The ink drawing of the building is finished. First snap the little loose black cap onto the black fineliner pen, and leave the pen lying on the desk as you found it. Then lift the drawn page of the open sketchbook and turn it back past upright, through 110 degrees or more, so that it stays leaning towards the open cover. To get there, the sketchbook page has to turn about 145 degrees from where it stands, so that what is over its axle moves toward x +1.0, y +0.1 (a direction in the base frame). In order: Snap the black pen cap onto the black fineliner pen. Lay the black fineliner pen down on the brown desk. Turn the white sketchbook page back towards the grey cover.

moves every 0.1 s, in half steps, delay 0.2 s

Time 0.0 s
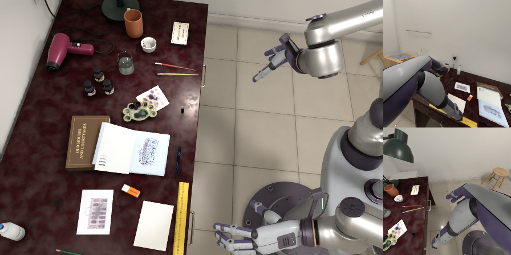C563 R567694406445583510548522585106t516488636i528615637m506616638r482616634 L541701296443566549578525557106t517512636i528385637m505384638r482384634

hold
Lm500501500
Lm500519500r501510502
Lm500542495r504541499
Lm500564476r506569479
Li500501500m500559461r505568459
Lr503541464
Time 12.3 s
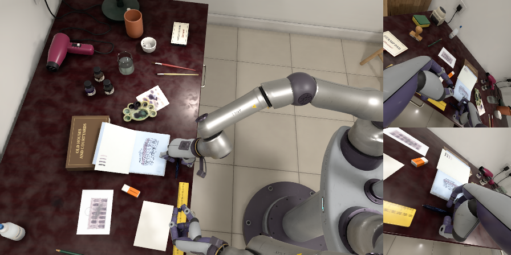C563 R506780362500600500406500535006t517531613i525571614m505536599r489530588 L507737307478530593581454535000t517461637i523438638m505467585r489471574

R500506500
hold
Rt500503500i500497500
Rt500505500i500495500
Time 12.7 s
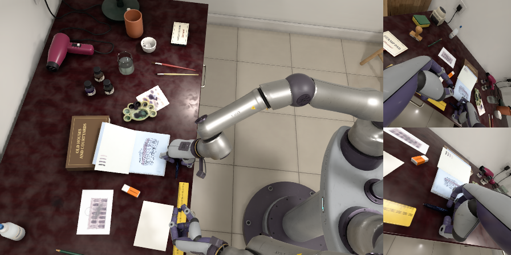C563 R506782362500600500406500535006t517531613i525570614m506536599r489530588 L507737307478530593581454535000t517461637i523438638m506467585r489471574

hold
Rt500503500i500495500
Rt500502500i500495500
Ri500495500
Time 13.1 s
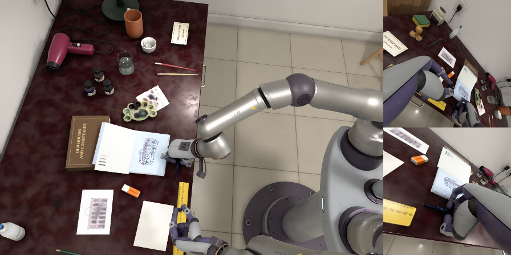C563 R506782362500600500406500535000t517536613i524566614m505536599r489530588 L507737307478530593581454535000t517461637i523438638m506467585r489471574

Rt500502500i500495500
Rt500503500i500495500
Rt500500499i500500499m500500499
Rt501502498i500499498m500499496r500500497
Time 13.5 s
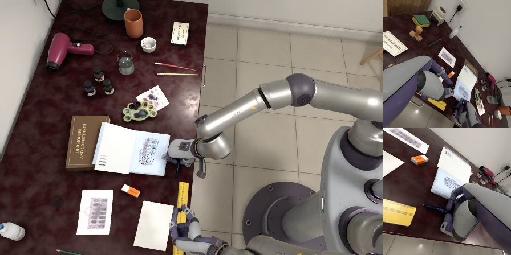C563 R506782362500600500406500535000t517537613i524560614m506536599r489530588 L507737307478530593581454535000t517461637i523438638m505467585r489471574

Rm500498495r500498495
Rt501503499i500497499m500498495
Rt500502499m500498495r500499495
Rm500498495r500499495
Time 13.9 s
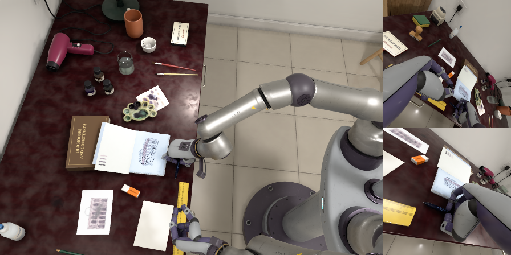C563 R506782362500600500406500535000t518538613i524560613m506535595r489529584 L507737307478530593581454535000t517461637i523438638m505467585r489471574

Rm500498495r500499495
Rm500498495r500499495
Rm500499495r500500495
hold
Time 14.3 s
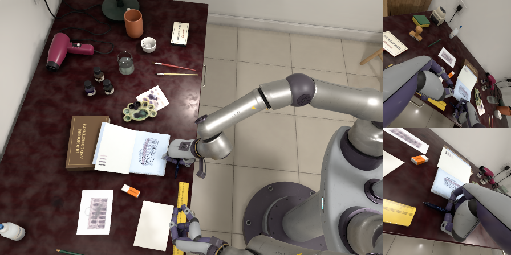C563 R506782362500600500406500535000t518539613i524560614m505532589r489528579 L507737307478530593581454535000t517461637i523438638m505467585r489471574

Rm500500497r500500497
Rm500500497r500501497
hold
Rt500503498i500496498m500501499r500501500
R500498500t500507496i499492495m500501501
R500496500t500511493i499488492m500501500
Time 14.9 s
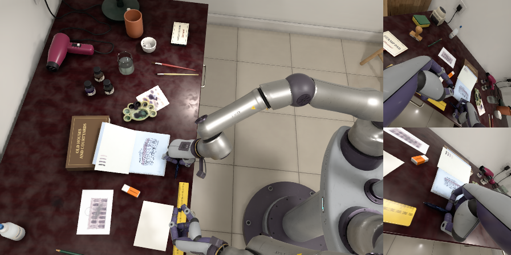C563 R506782362500600500406500535000t518539613i524560614m506532583r489529572 L507737307478530593581454535000t517461637i523438638m506467585r489471574

R500492500t501511492i499489492m500500498r500499498
R500486500t501513491i499489493m500499497
R500480500m500499497
R500478500
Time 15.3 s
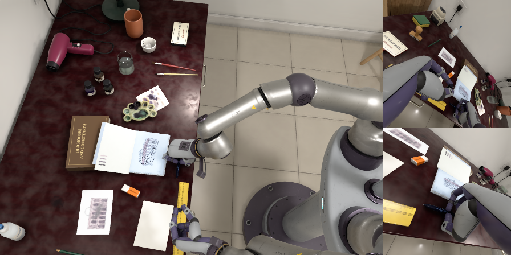C563 R506781362500600500406500535000t517539614i524558613m506533582r489529573 L507737307478530593581454535000t517461637i523438638m506467585r489471574

R500474500
R500470500
R499468498
R500470500
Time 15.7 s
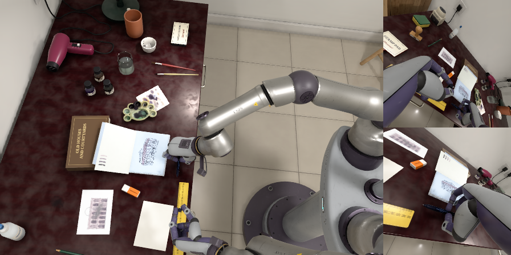C563 R506777362500600500406500535000t517540614i524558613m506532579r489528571 L507737307478530593581454535000t517461637i523438638m505467585r489471574

R500482500
hold
hold
hold
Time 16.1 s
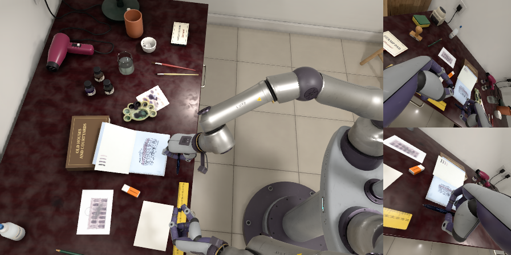C563 R506771362500600500406500535000t516540614i524558613m506532579r489528571 L507737307478530593581454535000t517461637i523438638m505467585r489471574

R505492511502508510500
R511484519502512520500
R513480522501512526500t502513490i499490494m500500499r500500499
R513484522500510524500
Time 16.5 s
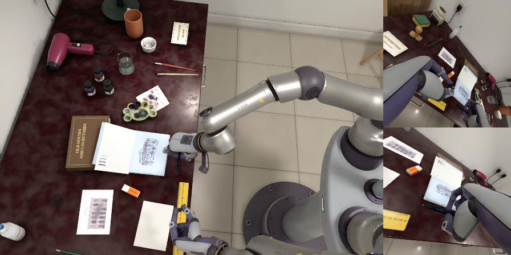C563 R506770363495600501408495538000t516540614i524558613m505532579r489528571 L507737307478530593581454535000t517461637i523438638m506467585r489471574

R513484518496506522500
R512484521492506523500
R511484519489504522500
R513486518488502521500
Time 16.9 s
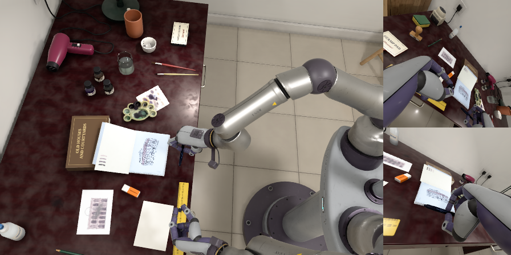C563 R508766368477597499412480544000t516540614i524558613m506532579r489528570 L507737307478530593581454535000t517461637i523438638m506467585r489471574

R513488515485500518500
R513488515483498517500
R512490516479498515500
R512490516475498513500
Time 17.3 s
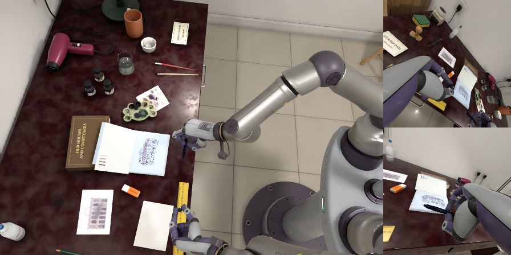C563 R510763371463592489416472547000t516540614i524558613m505532579r489528570 L507737307478530593581454535000t517461637i523438638m506467585r489471574

R512492514474498511500
R512490511473498510500 L502500506
R511492509471498508500 L511498534503498500500
R512494511467496506500 L521498564
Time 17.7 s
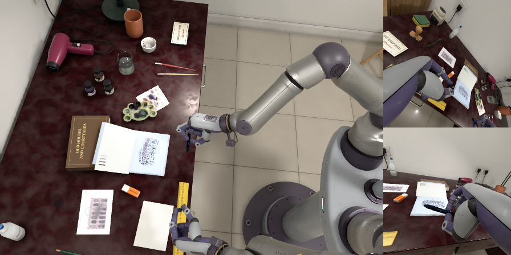C563 R513760374455585472418473550000t516540614i524558613m506532579r489528570 L507737307478530593581454535000t517461637i523438638m506467585r489471574

R512494511465496505500 L526496579503498500500
R513494508462496502500 L526496582
R512496504463496499500 L527498579503500500500
R512496506462498498500 L527498579503500500500
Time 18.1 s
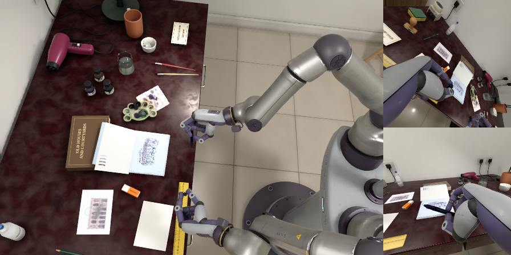C563 R515759375453574451417483553000t516540614i524558613m505532579r489528570 L511736321476528593581453535000t517461637i523438638m506467585r489471574

R511496505462498495500t502514489i499490495 L527496579504498502500
R511498505462496495500 L525494580
R511500502464496494500 L525496578504500499500
R511500502463498492500 L525496578504500499500t502493498i500505499r500500501
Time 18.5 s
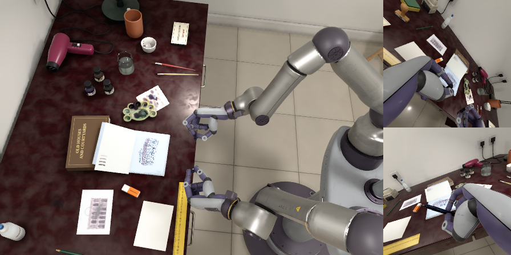C563 R518757375456558431416500554000t516540614i524558614m506532579r489528570 L517736338475526593581453535000t517461637i523438638m505467585r489471574

R511500502463498489500 L527496579504500502500
R511502502468496489500 L523496574504500502500
R507500500478498493500 L515498546
hold
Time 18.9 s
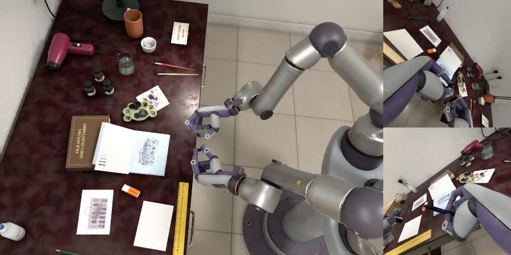C563 R521756375461541417415520549000t516540614i524558614m505532579r489528570 L523735355475523594582453533000t517460637i523438639m505467585r489471575

hold
R498500501500498500500
hold
hold
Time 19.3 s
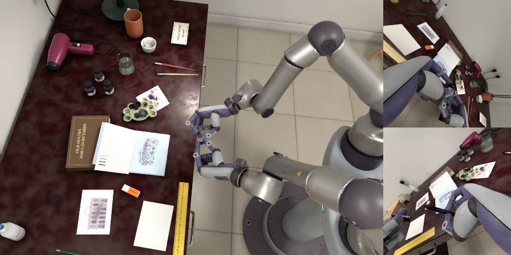C563 R521756375463536414416525547000t516540614i524558614m505532579r489528570 L524734359474522594582453533000t517460637i523437639m506467585r489471575

L500500500
hold
R500500497
R508502487506500498500
R516504474512500496500
R517502468514500495500t503514488i499491496 Lt500494498i499507497
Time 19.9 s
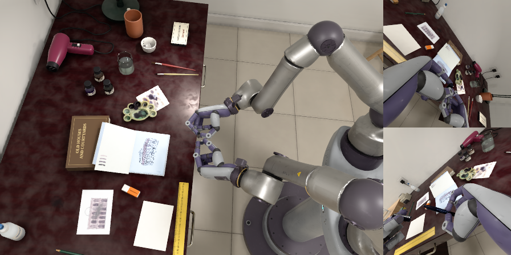C563 R521756374463536414415525547000t516540614i524558614m505532579r489528570 L524735359475522594582453533000t517460637i523437639m505467585r489471575

R513500474512500496500
R507496483
R501492492504500499500
R499494496502500499500
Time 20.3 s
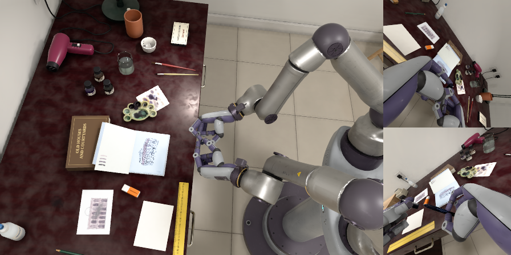C563 R525757369464545418416523549000t517540614i524558614m505532579r489528570 L524734359475522594582453533000t517460637i523438638m506467585r489471575

hold
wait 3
R500502497
R501502494
R501500494
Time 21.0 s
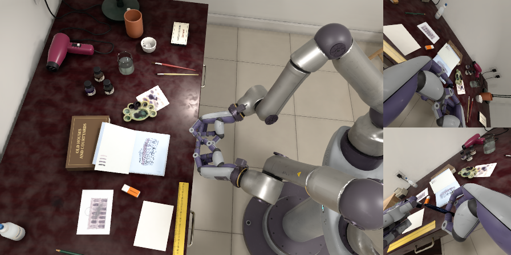C563 R525756368464545418416523549000t517540614i524558614m505532579r489528570 L524735359475522594582453533000t517460637i523438638m505467585r489471575

R499494496
R499490496
R498488494
R499492496
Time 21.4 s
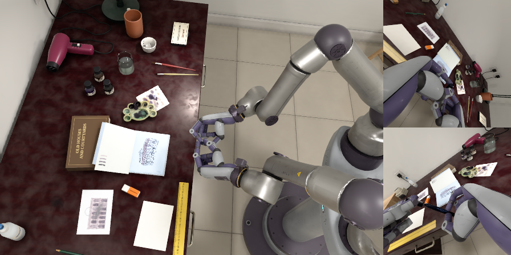C563 R525756367464545418416523549000t517540614i524558614m505532579r489528570 L524735359475522594582453533000t517460637i523438638m506467585r489471575

R499496498
hold
hold
hold
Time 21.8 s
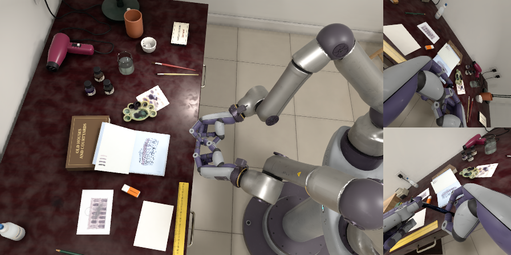C563 R525754366464545418416523549000t517540614i524558614m506532579r489528570 L524734359475522594582453533000t517460637i523438638m506467585r489471575

R500498497
R498496494
R501496494
R503496500
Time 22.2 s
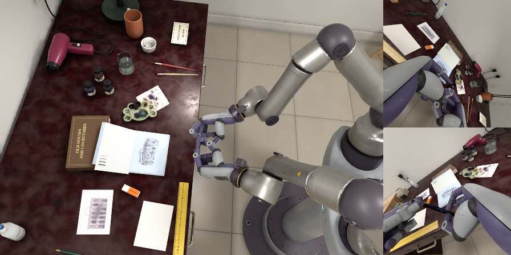C563 R525754366464545418416523549000t517540614i524558614m506532579r489528570 L524734359475522594582453533000t517460637i523438638m506467585r489471575

R502496503
R501496504
R500496503 Lt500492498m500501499
R498498504 Lt500491497i499508497m500501498r500500498
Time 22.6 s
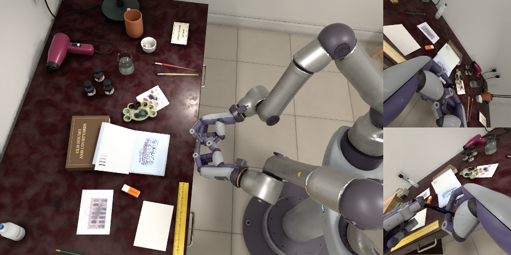C563 R525753365464545418416523549000t517540614i524558614m505532579r489528570 L524734359475522594582453533000t517460637i523438638m505467585r489471575

R494498502 Lt500490497i499509497m500501496r500500497
R494500499 Lt500489496i499510496m500501496r500500496
R497500495 Lt500490497i499509497m500500496
R498500494 Lt500490497i499510496m500500497r500501499
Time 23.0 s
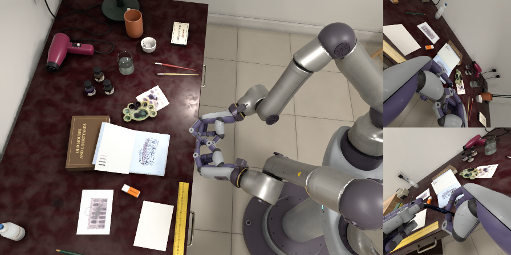C563 R524753366464545418416523549000t517540614i524558614m505532579r489528570 L524734359475522594582453533000t517460637i523438638m506468583r489471573

R499500496 Lt500491498i499509497m500500497
R503500498 Lt501495499i499506498m500500498
R504496499t502515487i499491496 Lt502495499m500500501r500499501
R501492502 Lm500500502r500499502
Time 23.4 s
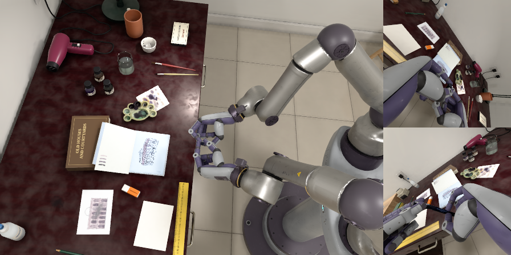C563 R524753365464545418416523549000t517540614i524558614m505532579r489528570 L524735359475522594582453533000t516460637i523439638m506468581r489472571

R500492500 Lm500500502r500499503
R499494498
R499496498
Li500505498m500500502r500500501
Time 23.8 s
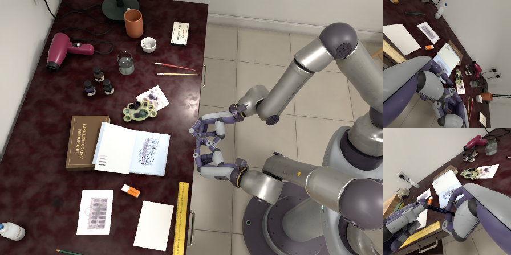C563 R524752365464545418416523549000t516540614i524559615m506532579r489528570 L524735359475522594582453533000t517460637i523439638m505467583r489471573

hold
hold
Lt500497499i500503499m500500501
Lt499500500i500501500m500500499
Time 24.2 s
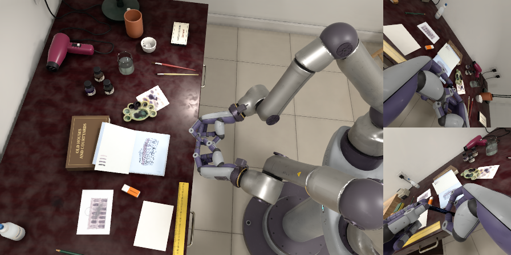C563 R524751365464545418416523549000t516540614i524559615m506532579r489528570 L524734359475522594582453533000t517460637i523438638m505467583r489471574

Lt500501500i500499500
Lt500502500i500498500
Lt500502500i500498500
Lt500503500i500497500
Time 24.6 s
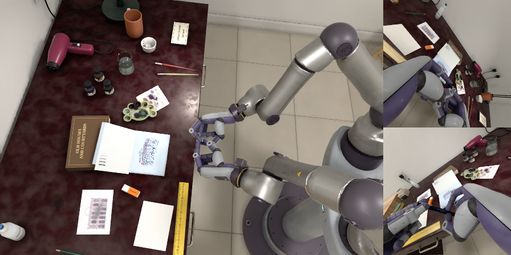C563 R524751365464545418416523549000t516540614i524559615m505532579r489528570 L524735359475522594582453533000t517462637i523437638m505467582r489471574

Lt500508500i501492500m500499504r500500505
Lr500499509
Lt500504499m500497513r500499509
Lm500497512r500499508
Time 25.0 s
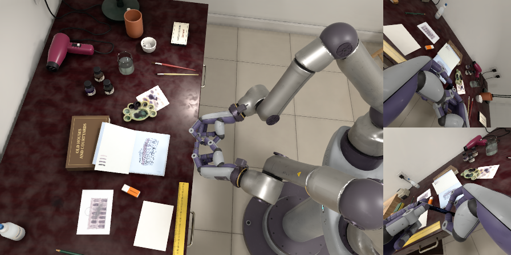C563 R524751365464545418416523549000t516540614i524559615m505532579r489528570 L524735359475522594582453533002t517467637i524431638m505467584r489471577

Lr500499505
Lm500499504
L501502494498500501500t500506500i501495500r500499502
L506502484497502502500t500508500i501493500
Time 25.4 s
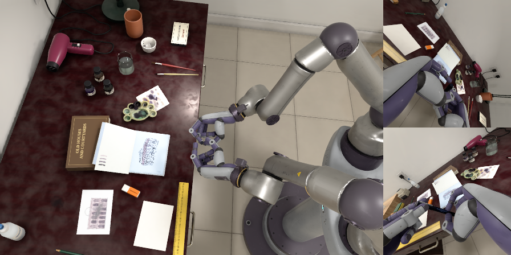C563 R524751365464545418416523549000t516540614i524559615m506532579r489528570 L524734359475522594582453533007t517469636i524428638m506464597r489470587

L510498469492506510500
L509490454485510518500t500503500
L508480445482514523500
L507470444478516525500m500500501
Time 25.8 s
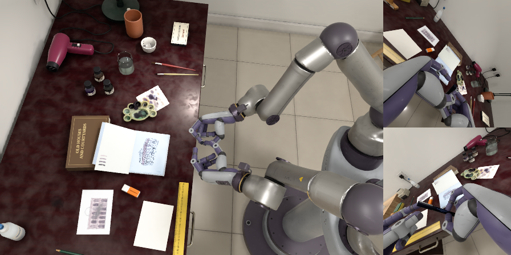C563 R524751365464545418416523549000t516540614i524559615m505532579r489528570 L525734354476525594585459533017t517477636i525422638m505464598r489469588

L506472457483512522500
L502486479492506510500
Rt503515486i499491496 L499498496
hold
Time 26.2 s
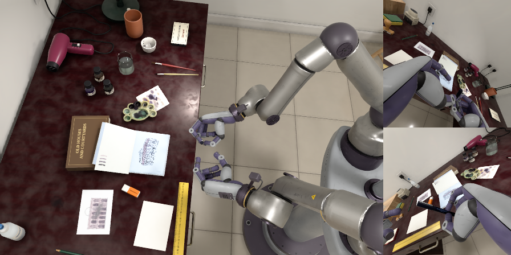C563 R524751365464545418416523549000t516540614i524559615m505532579r489528570 L527729344480534592593477529018t517477636i525421638m505464599r489469588

hold
Lt505498501i500495501m500499501
Lt530484498i503473499m500492516r500497508
Lt552461485i505449490m500444542r499476534
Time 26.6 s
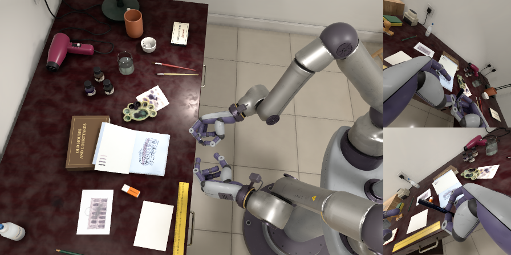C563 R524751365464545418416523549000t517540614i524559615m506532579r489528570 L527729344480534592593477528018t517477637i525421638m506464599r489469588

Lt551441466i506439477m500398532r493417544
Lt523432453i505451472m500387498r490387516
Lt494445459i503471477r491401483
Lt484467474r495452477
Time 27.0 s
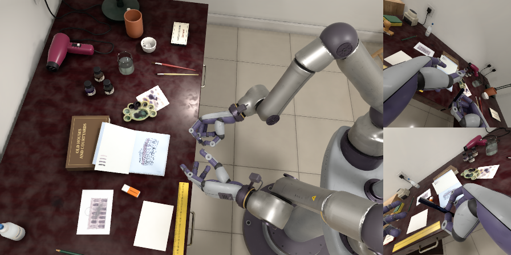C563 R524751365464545418416523549000t517541614i524559616m505532579r489528570 L527729344480534592593477528039t576430615i531362624m506388643r485418634

Lt488487491i501494494m500489490r498486488
Lt493496498m500491491r499494494
L500498503495504506500r499494494
L499494506486512515500r500496496
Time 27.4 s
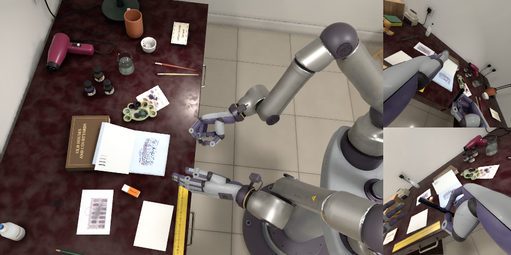C563 R524751365464545418416523549000t517541614i524559616m505532579r489528570 L527730344480534592593477528032t564387581i533342606m506336617r478345612

L499492513481516521500i500499499r500498498
L497494517478518525500i500501500
L496498522478518525500
L494500526477518523500
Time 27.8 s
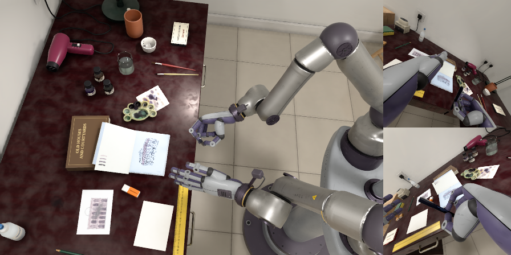C563 R524751365464545418416523549000t517541614i524559616m505532579r489528570 L527729345484542589597491522034t561386582i534341605m506330611r478340606

L493502532476518525500
L490506534478516525500
L490510539478518525500
L490512539477518523500
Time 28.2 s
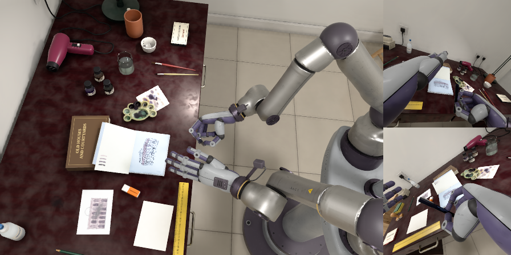C563 R524751365464545418416523549000t517541614i524559616m505532579r489528570 L526729351487554583599512508033t561386582i533342605m505330611r478339606

L490516539477516523500
L489520540478516525500
L489524540480518524500
L489528537480518524500
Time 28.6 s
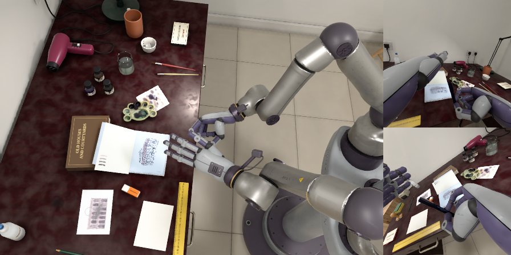C563 R524751365464545418416523549000t517541614i524559616m505532579r489528570 L523733359486565574595530492033t561386582i533342605m506330611r478339606

L491530536477516523500
L493534535477516523500
L496536532481516521500
L498540528485512518500
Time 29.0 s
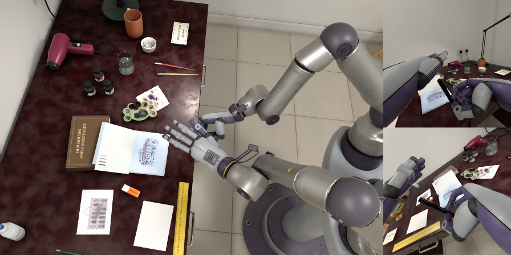C563 R524751365464545418416523549000t517541614i524559616m505532579r489528570 L521739367482574565586544473033t561386582i533342605m505330611r478339606

L500536524491508511500
L503528515
L503520508
L503516505
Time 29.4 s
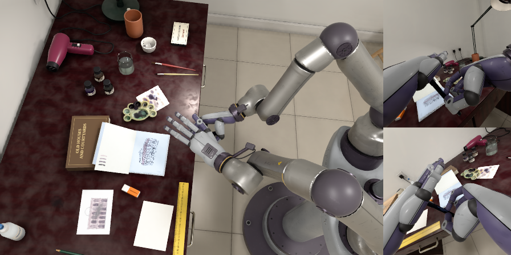C563 R524751365464545418416523549000t517541614i524559616m505532579r489528570 L520747373479578559578549462033t561386582i533342605m505330611r478339606

L503516505
L503518505
Rt503514487i499489493 L503518505
L505518504
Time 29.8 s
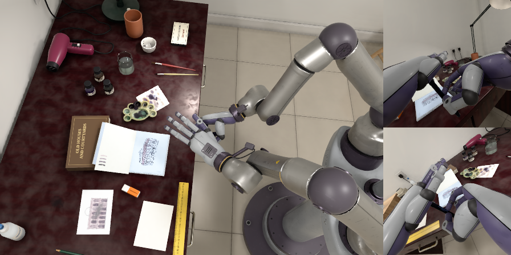C563 R525752365465546418416524549000t516541614i524560616m506532579r489528570 L521749374479578559578550462033t561386582i533342605m505330611r478339606

hold
hold
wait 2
L500490493
L493462483
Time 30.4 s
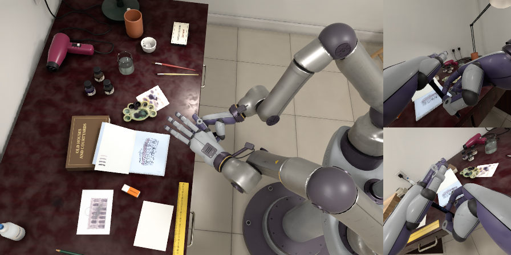C563 R525753365465545418416524549000t516541614i524560616m505532579r489528570 L521750374479578558578549462033t561386582i533342605m506330611r478339606

L486436473
R500502500503500500500 L481422462501498502500
R493506505515502504500 L478432445497492502500
R487508509529502509500 L476458431493484500500
